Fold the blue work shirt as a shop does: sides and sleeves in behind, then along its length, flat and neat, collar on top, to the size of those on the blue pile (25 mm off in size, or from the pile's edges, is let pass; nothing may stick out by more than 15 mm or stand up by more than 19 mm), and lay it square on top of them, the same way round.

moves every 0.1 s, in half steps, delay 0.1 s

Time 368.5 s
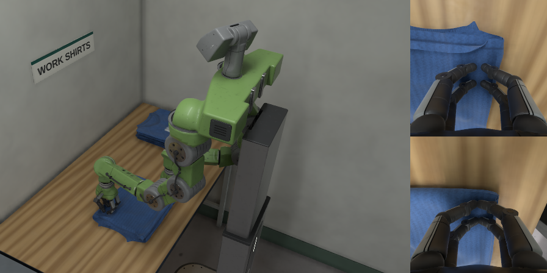C537 R487851585500600499593500464000t519491645i518504644m482506645r482493645e564780585 L422850555500600501407500536007t518512647i518489646m482489647r482511647e483777510

R492502515502488499500t500499500i500501500m500499500r500501500 L506502484500486500500
R492502515502486499500m500499500r500501500 L507504483500486500500m500499500
R490502516500484500500t500499500i500500501 L509504483499486498500
R488502516500484500500i500501501m500500501r500500501 L511502480499484498500t500500499
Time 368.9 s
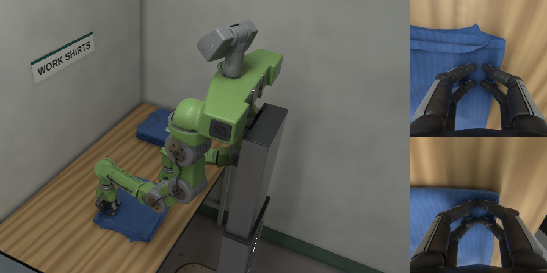C537 R485851588500600499597500474000t519491645i518505645m482507646r482493646e561780584 L423851552500600501404500526007t518512647i518489646m482489646r482512647e486778508

R486502517500484500500t500499501 L511504480498482501500
R487502519501484502500 L513504479498482501500r500499500
R485502519501482502500 L513504479500482500500
R483502520502480499500i500501501 L515504479499480498500t500501500
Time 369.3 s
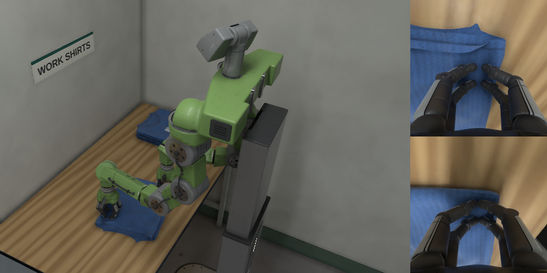C537 R482851592500600499599500487000t519491646i518505645m482507646r482493646e558780583 L425851548500600500401500514007t518512646i518489646m482489646r482511646e489779505

R480502518502480499500 L515504479499480498500t500497499i500505498m500505498r500495498
R480504518500480500500 L516504478500480500500t500494498i500510496m500510496r500490496
R478502517500480500500 L518504478500478500500t500492497i500512495m500512495r500488495
R480502516500478500500 L518504478498478499500i500508497m500508497r500492497
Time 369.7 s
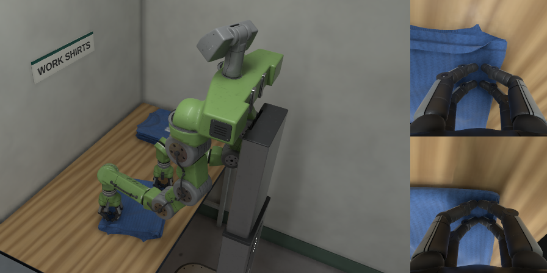C537 R478851596500600499600500502000t519491646i518506646m482507647r482493646e552781583 L428851544500600501400500498000t518509645i518495644m482494644r482506644e493780502

R478502517500478500500 L521502479498478499500t500497500i500503500m500504499r500496499
R479502515500478500500 L525502480500476500500t500499500i500500501m500502500r500498500
R479502513501476502500 L529504479500476500500t500500501i500499500m500501500r500499500
R482502510501476502500 L531504478500476500500i500499500m500501500r500499500
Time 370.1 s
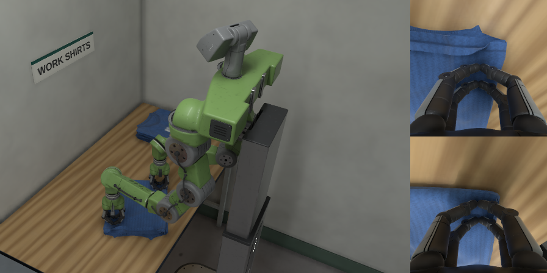C537 R473851600500600499598500519000t519491646i518506646m482507647r482493646e547781584 L432851540500600501402500481000t518508645i518495645m482494645r482506645e498781498

R483502507502476499500 L535504477499476498500m500500501r500500501
R483502507502476499500 L537504478499476498500i500499501
R483502505500476500500 L540504480499476498500t500501500i500499501m500499500
R484502503500476500500 L544506479499476498500m500499500
